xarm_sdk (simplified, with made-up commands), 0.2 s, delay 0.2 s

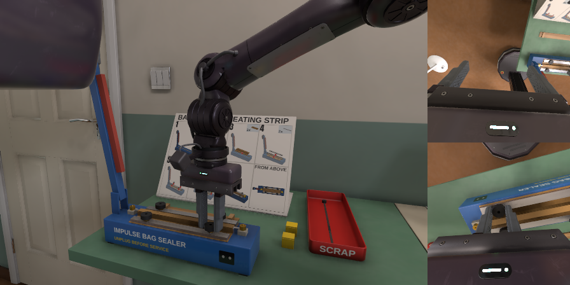R 332 -175 88, 0 0 -100, 16 99 0, 24. L 495 288 402, 0 0 -100, 0 -100 0, 110. Base. Camera -130 -348 341, 92 33 -18, 34 -94 0
right.set_servo_cartesian([332.1, -174.8, 88.3, -179.9, -0.1, 170.6])
right.set_gripper_position(185)
left.set_servo_cartesian([494.5, 288.4, 401.5, 180.0, 0.2, 0.0])
left.set_gripper_position(850)
base.move(0.0, 0.0, 0.0)

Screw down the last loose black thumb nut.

right.set_servo_cartesian([331.7, -174.7, 88.7, -179.9, -0.2, 122.5])
right.set_gripper_position(156)
left.set_servo_cartesian([494.4, 288.5, 401.5, 180.0, 0.1, 0.0])
base.move(0.2, 0.0, 0.0)
